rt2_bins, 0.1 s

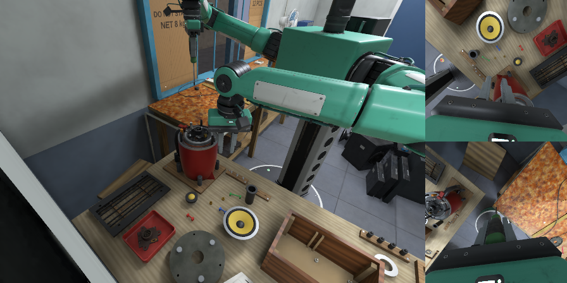R 499 -296 402, 0 0 -100, -26 -97 0, 29. L 585 150 239, 0 0 -100, 91 -42 0, 22. Base. Camera 837 516 602, -39 -69 -61, -88 46 4

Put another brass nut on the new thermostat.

0 128 128 128 128 128 128 255 129 129 119 128 128 160 210 128 128 128
